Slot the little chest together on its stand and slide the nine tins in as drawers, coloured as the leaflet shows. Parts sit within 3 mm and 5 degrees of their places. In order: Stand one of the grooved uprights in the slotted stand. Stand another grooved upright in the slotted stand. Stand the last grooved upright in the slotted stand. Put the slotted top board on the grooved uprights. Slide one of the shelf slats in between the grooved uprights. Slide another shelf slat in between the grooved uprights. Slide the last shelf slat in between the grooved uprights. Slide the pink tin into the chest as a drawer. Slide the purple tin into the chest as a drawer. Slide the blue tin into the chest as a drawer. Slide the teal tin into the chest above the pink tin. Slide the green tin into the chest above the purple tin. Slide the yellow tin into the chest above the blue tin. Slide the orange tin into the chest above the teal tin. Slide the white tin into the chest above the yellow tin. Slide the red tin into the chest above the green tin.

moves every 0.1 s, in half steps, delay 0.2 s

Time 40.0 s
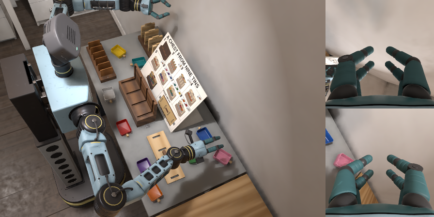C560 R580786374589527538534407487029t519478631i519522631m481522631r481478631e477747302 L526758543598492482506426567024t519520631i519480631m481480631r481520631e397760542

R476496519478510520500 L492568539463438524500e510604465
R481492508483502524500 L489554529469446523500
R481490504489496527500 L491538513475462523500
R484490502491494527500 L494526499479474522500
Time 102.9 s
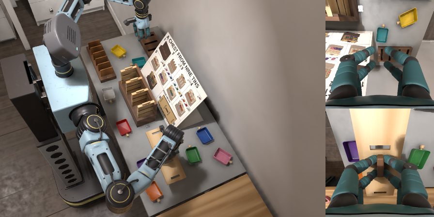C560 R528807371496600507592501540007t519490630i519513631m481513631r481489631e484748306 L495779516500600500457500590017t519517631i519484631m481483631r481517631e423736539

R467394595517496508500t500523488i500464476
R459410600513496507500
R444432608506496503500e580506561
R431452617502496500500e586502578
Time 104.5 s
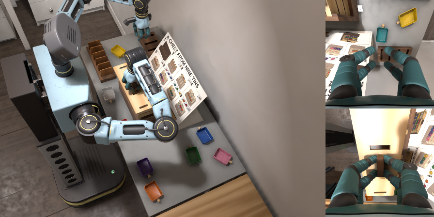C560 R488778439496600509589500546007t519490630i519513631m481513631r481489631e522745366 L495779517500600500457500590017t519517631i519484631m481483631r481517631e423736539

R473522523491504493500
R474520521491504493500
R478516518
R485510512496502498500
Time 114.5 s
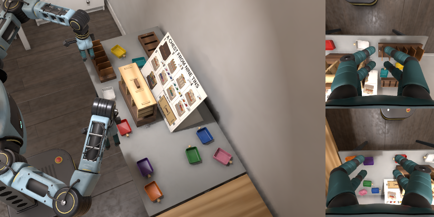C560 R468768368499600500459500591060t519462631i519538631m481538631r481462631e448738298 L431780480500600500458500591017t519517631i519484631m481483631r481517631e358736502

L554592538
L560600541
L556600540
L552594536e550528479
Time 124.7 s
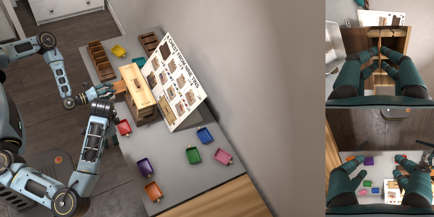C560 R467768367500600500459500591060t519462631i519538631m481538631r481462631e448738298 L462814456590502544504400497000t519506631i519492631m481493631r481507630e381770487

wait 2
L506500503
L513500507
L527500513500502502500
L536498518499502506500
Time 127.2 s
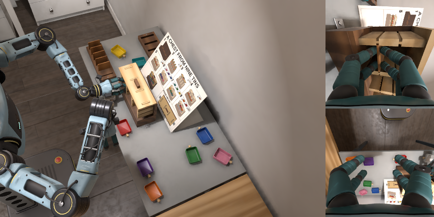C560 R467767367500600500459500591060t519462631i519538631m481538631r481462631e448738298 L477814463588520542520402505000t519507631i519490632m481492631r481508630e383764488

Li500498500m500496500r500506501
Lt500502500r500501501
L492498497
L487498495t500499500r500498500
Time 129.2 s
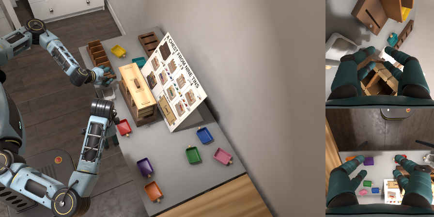C560 R467767367500600500459500591060t519462631i519538631m481538631r481462631e448738298 L455813476550566556516430569018t519517631i519483632m481483631r481517631e372761497

L478486570442444520500
L478492570442444520500
L479500566446448518500
L482506558450454517500
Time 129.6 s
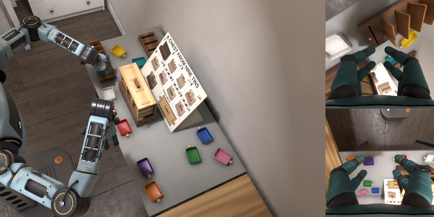C560 R467768367500600500459500591060t519462631i519538631m481538631r481462631e448738298 L451811488524589540496460592018t519517631i519483632m481483631r481517631e368759499

L485508549460464514500
L488508537469472511500
L491504525479480508500
L492502515487486505500
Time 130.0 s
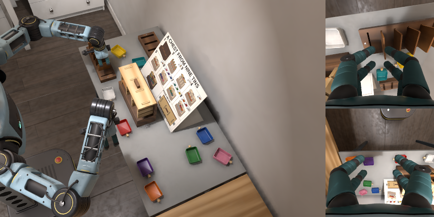C560 R467767367500600500459500591060t519462631i519538631m481538631r481462631e448738298 L447811499505599511468491594018t519517631i519483632m481483631r481517631e368760499

L495502510494492503500
hold
hold
hold
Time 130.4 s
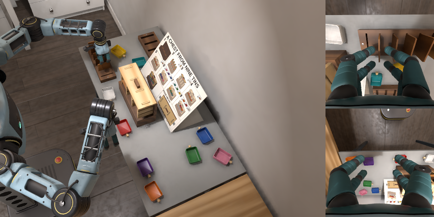C560 R467767367500600500459500591060t519462631i519538631m481538631r481462631e448738298 L446812502501600501459499591018t519517631i519483632m481483631r481517631e369760498

L498508498
L496518496
L496532496
L496540496498500498500t500495500i500506500m500505500r500495500
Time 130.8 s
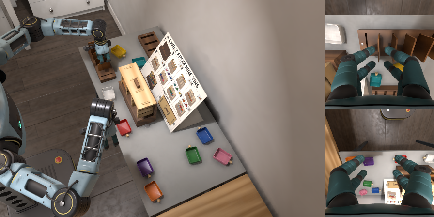C560 R467767367500600500459500591060t519462631i519538631m481538631r481462631e448738298 L446813503500600500458500591018t519517631i519483632m481483631r481517631e369760498

L498534496
L498524498t500495500i500506500r500495500
L498512498500500500500t500495500i500506500m500505500r500494500
Lt500495500i500506500m500505500r500495500
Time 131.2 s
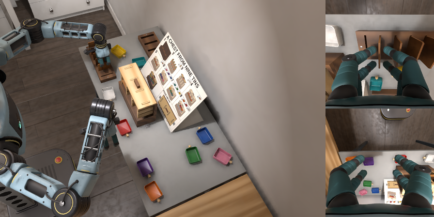C560 R467767367500600500459500591060t519462631i519538631m481538631r481462631e448738298 L446818502500600500458500591013t519515631i519486632m481485631r481515631e368763498

Lt500495500i500506500m500505500r500495500
Lt499500500i500501499m500505500
Lt500499500i500503499m500501500r500498500
Lt500490495i500517491m500513493r500485492
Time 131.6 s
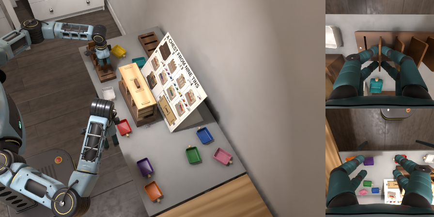C560 R467767367500600500459500591060t519462631i519538631m481538631r481462631e448738298 L446820502500600500458500591001t519509632i519492632m481491631r481509632e369763498

L498496500t500480490i500530482m500526484r500472483
L498490500t500475484i500537473m500534475r500465474
L498480500t500476485m500533476r500466475
L498472500
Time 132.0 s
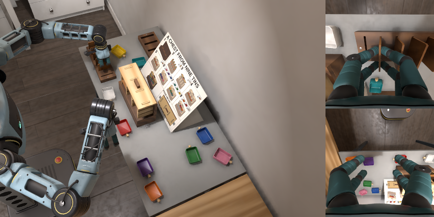C560 R467768367500600500459500591060t519462631i519538631m481538631r481462631e448738298 L446820502500600500458500591000t519508631i519493631m481493631r481507631e369763498

L498460500t500477486
L498452500
L498454500
L498460498
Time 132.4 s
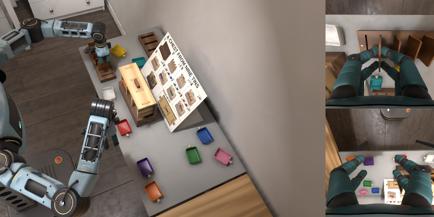C560 R467767367500600500459500591060t519462631i519538631m481538631r481462631e448738298 L445815502500600500458500591000t519507630i519494631m481493630r481507631e368762498

L498476498
hold
hold
hold
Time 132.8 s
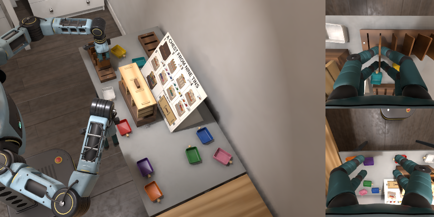C560 R467767367500600500459500591060t519462631i519538631m481538631r481462631e448738298 L445809502501600500458500591000t519507630i519494631m481493630r481507631e369760498

L499498488506504497500
L499498474517512494500e491492505
L499500452529522489500
L499500430542532484500
L501500414550540479500
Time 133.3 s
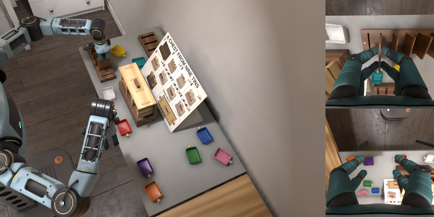C560 R467768368500600500459500591060t519462631i519538631m481538631r481462631e448738298 L446809500502600503461498592000t519507630i519494631m481493630r481507631e368759499

L502500406555544478500
L502502404557546478500
L502502404557546478500
L502504404557548476500
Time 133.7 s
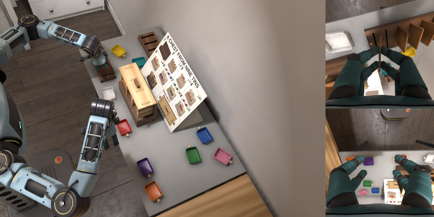C560 R467767367500600500459500591060t519462631i519538631m481538631r481462631e448738298 L447809488515594529479474594000t519507630i519494631m481493630r481507631e367759499

L500504403557548476500
L500504405557546476500
L502504408557546476500
L510506411559546476500
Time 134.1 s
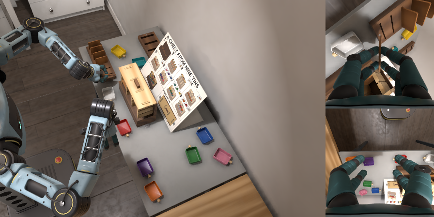C560 R467768367500600500459500591060t519462631i519538631m481538631r481462631e448738298 L448810475535579550497448585000t519507630i519494631m481493630r481507631e372761496

L519510414559546476500e564508445
L529514419559546476500
L536516423557546476500
L540518430555544478500
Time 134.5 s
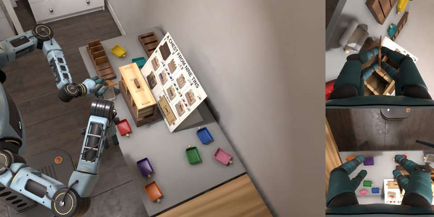C560 R467767367500600500459500591060t519462631i519538631m481538631r481462631e448738298 L451810457562550561509419557000t519507630i519494631m481493630r481507631e382763489

L539516436550542479500
L532512449542534482500
L524510460534528487500
L517508474525520491500
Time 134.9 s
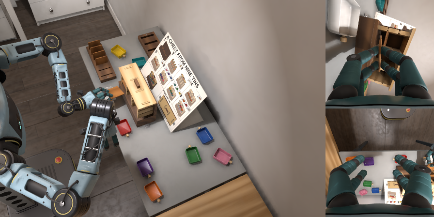C560 R467768367500600500459500591060t519462631i519538631m481538631r481462631e448738298 L458812446580524555509405528000t519507630i519494631m481493630r481507631e392765479

L512506481519514494500e508510485
L509504487513510495500e501514492
L505502490506508497500e496516500
hold
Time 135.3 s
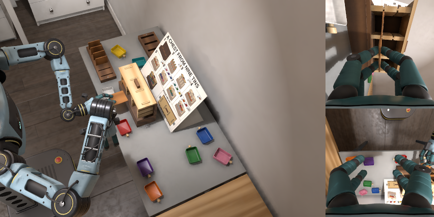C560 R467768367500600500459500591060t519462631i519538631m481538631r481462631e448738298 L462814439589508545505400507000t519507630i519494631m481493630r481507631e395766474

L500500500502502498500
hold
hold
L496498500
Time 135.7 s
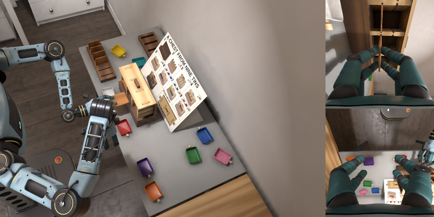C560 R467768367500600500459500591060t519462631i519538631m481538631r481462631e448738298 L464814437591504542503400503000t519507630i519494631m481493630r481507631e394768474

hold
L498498500
L502498502500498500500e496508502
L506498503e494514501
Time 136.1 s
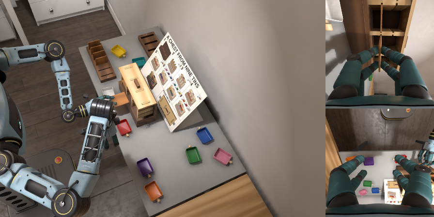C560 R467768367500600500459500591060t519462631i519538631m481538631r481462631e448738298 L464814437591504542503400502000t519507630i519494631m481493630r481507631e395768473

L508498503500496502500e492516503
L510498503e494512503
L510498505500498502500
L510498505
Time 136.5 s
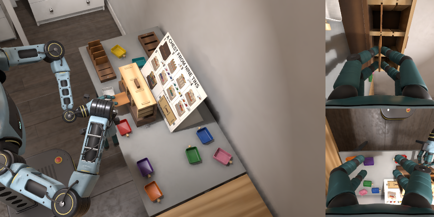C560 R467768367500600500459500591060t519462631i519538631m481538631r481462631e448738298 L465814438590504543504400502000t519507630i519494631m481493630r481507631e394769474

L508498505t500478487m499533475r499467476
L510498505
L510500505
L510500505
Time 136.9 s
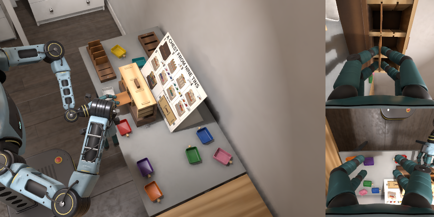C560 R467768367500600500459500591060t519462631i519538631m481538631r481462631e448738298 L467814438590505544504400502000t519507630i519494631m481493630r481507631e393770474

L508498505
L506498505
hold
hold
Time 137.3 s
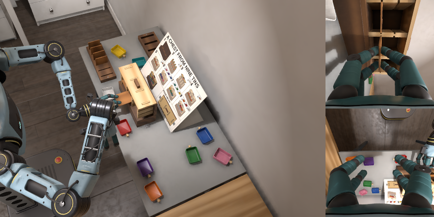C560 R467768367500600500459500591060t519462631i519538631m481538631r481462631e448738298 L469814439590505544504400502000t519507630i519494631m481493630r481507631e393770474

hold
L506500505
L513500507
L527500515500502502500
L536498520500504504500
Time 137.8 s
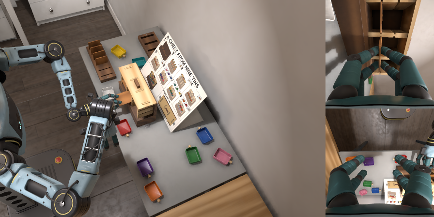C560 R467768367500600500459500591060t519462631i519538631m481538631r481462631e448738298 L470814440590505544504400502000t519507630i519494631m481493630r481507631e393770474

L544498523497504510500
L548498523495502513500
L546496523492502517500
L540496520492500519500
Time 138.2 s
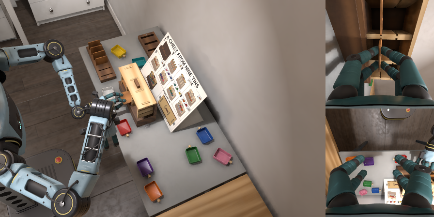C560 R467768367500600500459500591060t519462631i519538631m481538631r481462631e448738298 L476814442590507542506400503000t519507630i519494631m481493630r481507631e394769474

L532496518492500517500
L525498513495500513500
L517498510
L509500507
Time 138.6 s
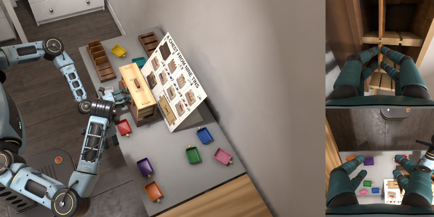C560 R467768367500600500459500591060t519462631i519538631m481538631r481462631e448738298 L483814446589518542516402507000t519507630i519493631m481493630r481507630e394766475

hold
L506500505498500502500
hold
hold
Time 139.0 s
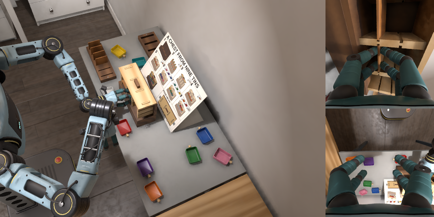C560 R467767367500600500459500591060t519462631i519538631m481538631r481462631e448738298 L485814447589521541519402508000t519506630i519493632m481493630r481507630e394765476

hold
Lt500489495i499520489m499519490r499482491
Lt500501500i500501500m500501500r500501500
Lt500502500i500498500m500498500r500502500
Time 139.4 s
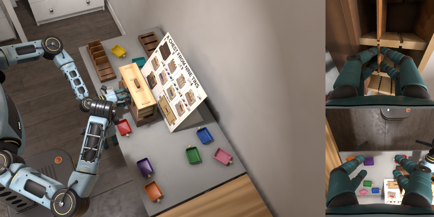C560 R467767367500600500459500591060t519462631i519538631m481538631r481462631e448738298 L485814447589522541520402509000t519506630i519493632m481493630r481506630e394765476

Lt500504500i500496500m500496500r500504500
Lt500505500i500493499m500495499r500505500
Lt500506501m500495500r500506500
Li500497499m500497500
